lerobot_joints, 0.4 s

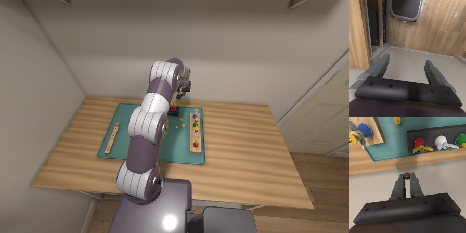R joints 103 45 14 70 9 32 -21, -51 -757 961, 0 -35 -94, 100 2 -1, 17. L joints -16 4 25 97 0 54 16, 403 88 1075, 0 0 -100, 0 100 0, 94. Torso joints 725. Base. Head -86 52. Camera -55 -77 1594, 4 -61 -79, -100 -7 0
{"right_j1.pos": 102.8, "right_j2.pos": 45.3, "right_j3.pos": 13.6, "right_j4.pos": 69.6, "right_j5.pos": 8.6, "right_j6.pos": 31.6, "right_j7.pos": -20.8, "right_grip.pos": 18, "left_j1.pos": -16.1, "left_j2.pos": 4.1, "left_j3.pos": 24.7, "left_j4.pos": 97.2, "left_j5.pos": 0.0, "left_j6.pos": 54.0, "left_j7.pos": 16.2, "left_grip.pos": 100, "t1.pos": 725.1, "forward.pos": 0.0, "left.pos": 0.0, "turn_left.pos": 0.0, "pan.pos": -85.9, "tilt.pos": 52.1}

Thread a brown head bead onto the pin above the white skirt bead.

{"right_j1.pos": 95.0, "right_j2.pos": 40.2, "right_j3.pos": 16.1, "right_j4.pos": 76.1, "right_j5.pos": 1.2, "right_j6.pos": 27.3, "right_j7.pos": -3.0, "right_grip.pos": 16, "left_j1.pos": -16.1, "left_j2.pos": 4.1, "left_j3.pos": 24.7, "left_j4.pos": 97.2, "left_j5.pos": 0.0, "left_j6.pos": 54.0, "left_j7.pos": 16.1, "left_grip.pos": 100, "t1.pos": 725.1, "forward.pos": 0.0, "left.pos": 0.1, "turn_left.pos": 0.0, "pan.pos": -85.8, "tilt.pos": 52.1}
